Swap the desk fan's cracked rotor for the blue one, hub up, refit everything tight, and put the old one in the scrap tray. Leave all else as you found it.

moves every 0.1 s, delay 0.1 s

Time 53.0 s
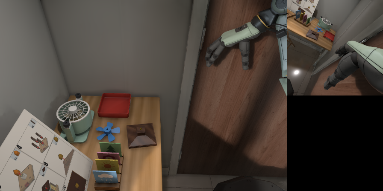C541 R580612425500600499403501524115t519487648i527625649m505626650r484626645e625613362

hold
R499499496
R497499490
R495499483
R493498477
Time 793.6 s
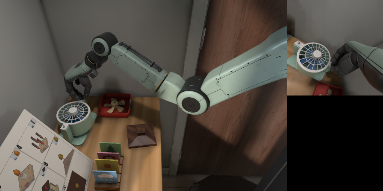C541 R434641412500600498402500520012t519540649i531572650m508571650r486552568e538610376

hold
hold
hold
hold
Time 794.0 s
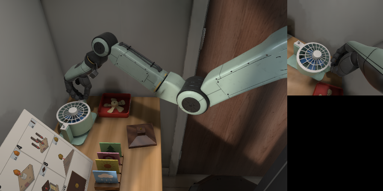C541 R434641412500600498402500520012t519540649i531572649m508571650r486552568e538610376

hold
hold
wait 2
R500499500500502500500
R500499500500505500500
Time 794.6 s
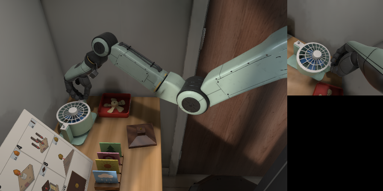C541 R434641412500600498402500520012t519540649i531572649m508571650r486552568e538610376

R500500500500507500500t503509498m500497499
R500500500500508500500t503507498i499497499
R500499500500508500500t503508498i499496499
R500500500500508500500t504510498
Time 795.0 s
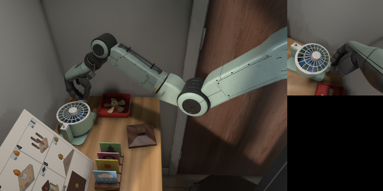C541 R434641412500600498404500529013t519540649i531572649m508571650r486552568e538611374

R500500500500506500500t504511497i499495498m500496498
hold
hold
hold
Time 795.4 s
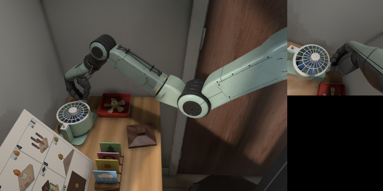C541 R434641412500600498407500537012t519540649i531572649m508571650r486552568e538611373

hold
hold
hold
hold
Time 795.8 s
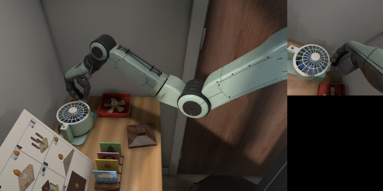C541 R434641412500600498407500537012t519540649i531572649m508571650r486552568e538611373

hold
hold
hold
hold
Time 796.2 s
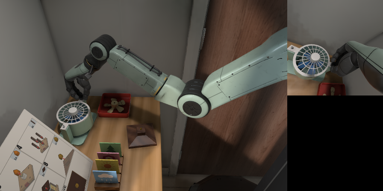C541 R434641412500600498407500537012t519540649i531572649m508571650r486552568e538611373

hold
hold
R499499500500502500500
R500499500500505500500
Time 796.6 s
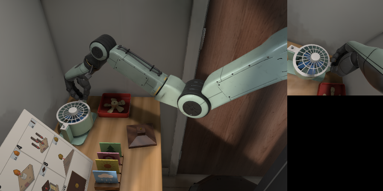C541 R434641412500600498407500537012t519540649i531572649m508571650r486552568e538611373

R500499500500507500500
R500499500500507500500
R500499500501507500500
R500500500500508500500
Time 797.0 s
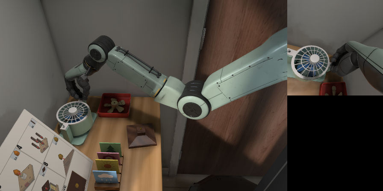C541 R434641412500600498411500546012t519540649i531572649m508571650r486552568e538611372

R500499500500507500500
R500499500t506510498i498495499
hold
hold
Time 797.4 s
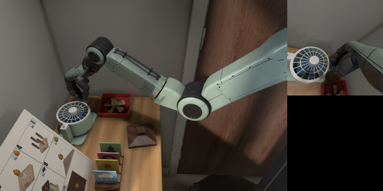C541 R434641412499600498415500553012t519540649i531572649m508571650r486552568e538611371

hold
hold
hold
hold
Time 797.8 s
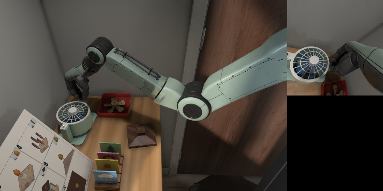C541 R434641412499600499415500552013t519540649i530572650m508571650r486552568e538611371

hold
hold
hold
hold
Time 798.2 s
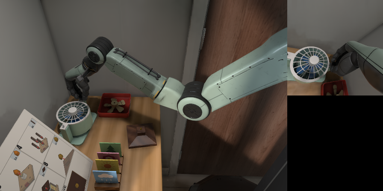C541 R434641412499600499415500552013t520540649i530572650m508571650r486552568e538611371

hold
hold
hold
hold
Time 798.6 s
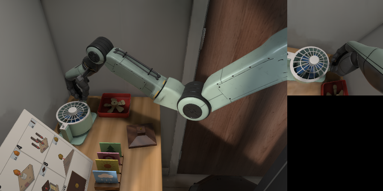C541 R434641412499600499415500552013t520540649i530572650m508571650r486552568e538611371

hold
hold
hold
hold
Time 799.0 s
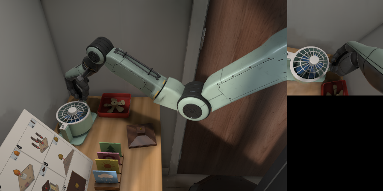C541 R434641412499600499415500552013t520540649i530572650m508571650r486552568e538611371

R500500500500501500500
R500500500500504500500
R500500500500506500500
R500500500500507500500
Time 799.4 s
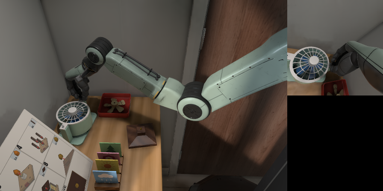C541 R434641412499600498417500556013t520540649i530572650m508571650r486552568e537611370

R500500500500508500500
R500500500500508500500
R500500500500507500500
hold
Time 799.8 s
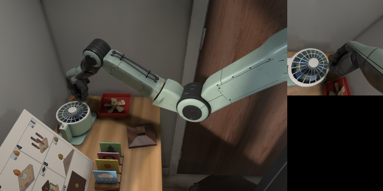C541 R434641412499600498424500565013t519540649i530572650m508571650r486552568e537611369

R500500500500502500500
hold
hold
hold
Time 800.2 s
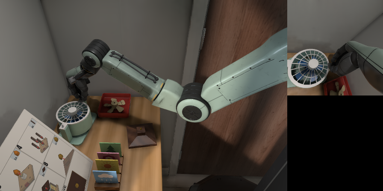C541 R434641412499600498425500567013t519540649i530572650m508571650r486552568e536611369

hold
hold
hold
Rt504511497m500496499
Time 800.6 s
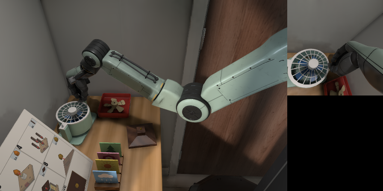C541 R434641412499600498425500566013t520540649i530572650m508571650r486552568e536611369

hold
hold
hold
hold
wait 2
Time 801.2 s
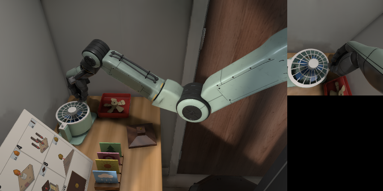C541 R434641412499600498425500567012t520540649i530572650m508571650r486552568e536611369

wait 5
Rt502505498i499497499m500498499
Rt499500500i500499500m500499500
Rt500499500i500501500m500501500
hold
Rt501500500i500502500m500502500
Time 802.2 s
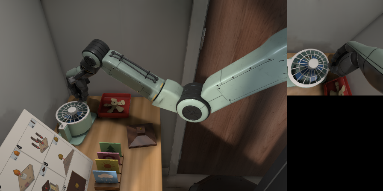C541 R434641412499600498425500567015t519538649i531573650m508572650r486552568e536611369

Rt501499500m500502500
Rt501495500i500505500m500506500r500500501
Rt500493500i500509500m500509500r500498505
Rt500495500i500506500m500506500r500499506
Ri500502500r500499506
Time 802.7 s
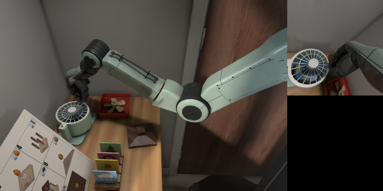C541 R434641412499600498425500567028t519533649i531581650m508580650r486551571e536611369

Ri500499500r501499506
Rm500500499r501498505
Ri500499500r501498504
Rr500499502
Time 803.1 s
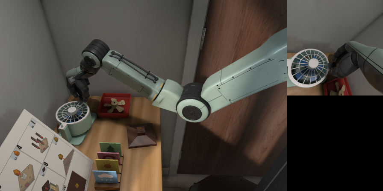C541 R434641412499600498425500567030t519532649i531581650m508581650r487549578e536611369

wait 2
R500493500
R500485499
R501479499
R504477500
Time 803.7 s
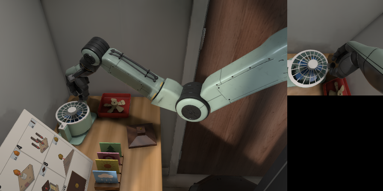C541 R434637411499600498426500567030t519532649i531580650m508581650r487548579e536610369

R511479499
R521485496t500499500i500502500m500501500
R530494492500501499500t500495500i500505500m500505500
R536501490500503499500t500492500i500508500m500508500
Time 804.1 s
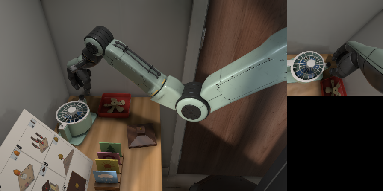C541 R439629411498600498426500567030t519531649i531580650m508581650r487548579e537611369

R540505490500504499500t500491500i500508500m500508500
R542506491500505499500i500506500
R543506491500507499500
R542506492499508499500m500501500
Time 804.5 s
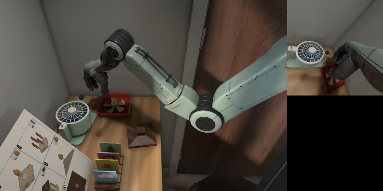C541 R456630406498600499430499571048t519522649i531590650m508590650r487548579e549620365

R542507492499508498500
R542509492500508498500
R540509491500508499500
R539508491500508499500
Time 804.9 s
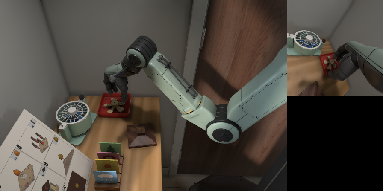C541 R475633403498600499439500579050t519521649i531591650m508591650r487548579e562627360

R535507491500508498500
R532507491500507498500
R528507492500507499500
R524507493499506499500
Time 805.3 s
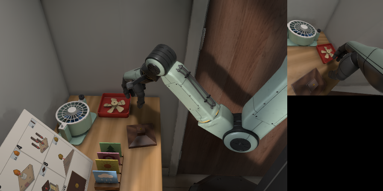C541 R490635399499600499448500586050t519521649i531591650m508591650r487548579e574631355

R520506494499505499500
R515504496500504499500
R508503498
R502501499
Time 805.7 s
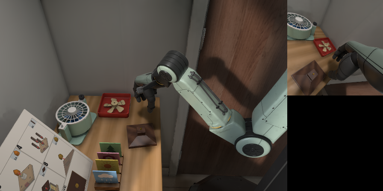C541 R500638396499600499455500589050t519521649i531591650m508591650r487548579e582633352

hold
R500500500
hold
Rt500497500i499505501m500495498
Rt500486501i496516502m498477485
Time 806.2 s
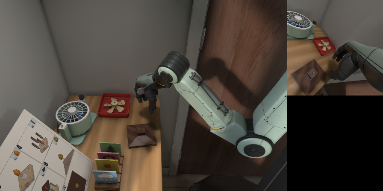C541 R500638396500600499456501590050t519521649i531591650m508591650r487548579e582633352

Rt500475501i493525501m498468466
Rt501474499i492523498m500470449
Rt500480497i493517496m501485463
Ri497508497m500496479
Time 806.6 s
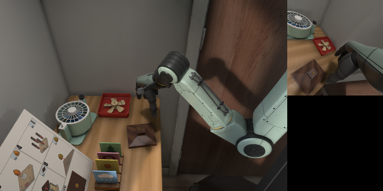C541 R500638396500600499456501590070t519497650i524617651m506557613r487548579e582633352

Ri498507498m501499493
Rm501500495
Rm501500497
B496500500
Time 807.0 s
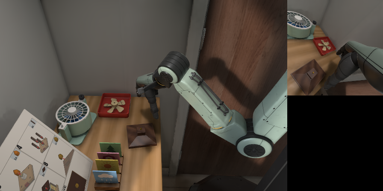C541 R500638396500600499456501590081t519487648i520624649m508552592r487548579e582633352

B487500500
B476500499
B467500496
B459501494
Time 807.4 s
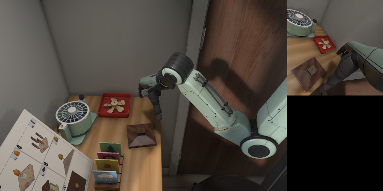C541 R505639395500600499455501589082t519487647i520625648m508552590r487548579e588633351

B452501495
B446501497
B443501498
B443501499
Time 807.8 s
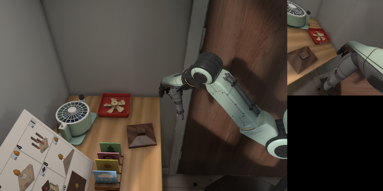C541 R526638395500600499455501589082t519487647i520625648m508552590r487548579e608633351

B444501500
B447501500
B452501501
B460500502
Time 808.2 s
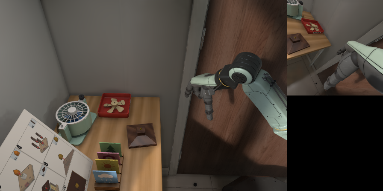C541 R551638395500600499456501590082t519487647i520625648m508552590r487548579e633633350

B468500502
B477500500
B488500500
hold
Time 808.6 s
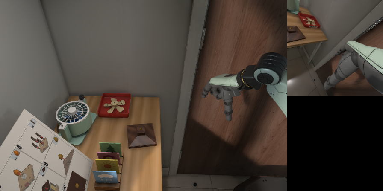C541 R566638394500600499456501590082t519487647i520625648m508552590r487548579e648633349

hold
hold
hold
hold
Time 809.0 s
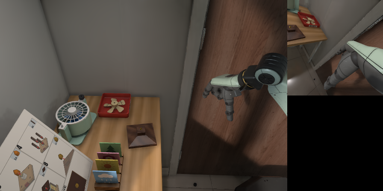C541 R567638394500600499456501590082t519487647i520625648m508552590r487548579e649633349

hold
hold
R501506501500501500500t501501501i500493502
R503511503500502500500t501505501i500490501
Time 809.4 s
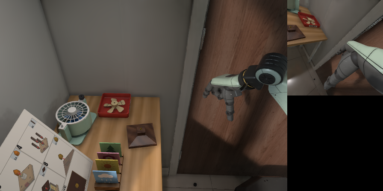C541 R567638394500600499455501589082t519487647i520625648m508552590r487548579e649633349

R504515504500502500500t500508501i499488501
R504518505500503500500t500511501i500490500
R505522505500504500500t500510500i500490500
R506525505500504500500t500507499i500489499
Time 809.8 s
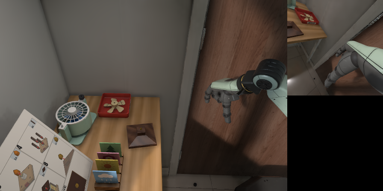C541 R568645395500600499459501591068t520495650i519611650m508552590r487548579e653634348

R507527506501505501500t500505499i500489493
R507529507501505501500t500507500i501490488
R507531509500505500500t500509500i502491484
R507532509500506500500t500510494i502492487
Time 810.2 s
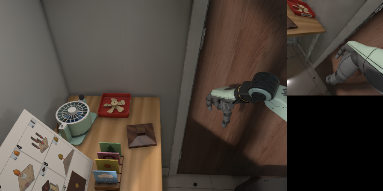C541 R571657398500600499465501594050t520505649i520596643m508552590r487548579e659634346

R507532510500506501500t501511487i502491493
R507533510501506500500t502511482i501497498
R507534509501506500500t501509486i500497500
R507535508500506501500t501509492i500497500
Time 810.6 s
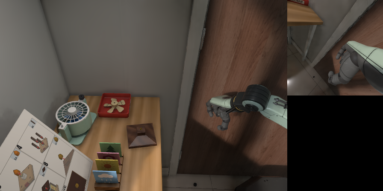C541 R574671402500600499474501597030t521520637i523585630m508552590r487548579e663635345

R507536509500506501500t499499502i500499500
R507536510501506500500t500500502i501497499m500500498r500500499
R507536510501506500500t500498499i500499500m500500499r500500501
R506535509501506500500t501502496
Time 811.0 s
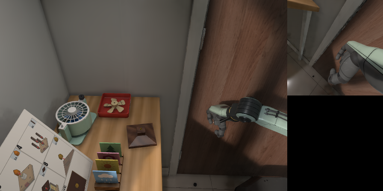C541 R577688407499600499483501599025t521524632i523583630m508552589r487548579e665635344

R507533509501506500500t501503497m500500501r500500501
R508531510500506501500t500505499
R508530510500506501500t500502500i500498500r500500499
R507530508501505500500i500499500
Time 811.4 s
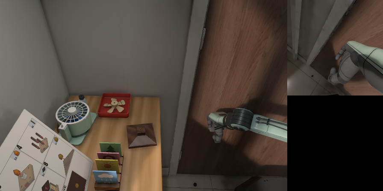C541 R580703411499600499492501600021t522527628i523583630m508552589r487548580e664635345

R506527507501504500500
R505525507500504500500t500502500i500501500
R505522506500504500500
R505518504501504500500
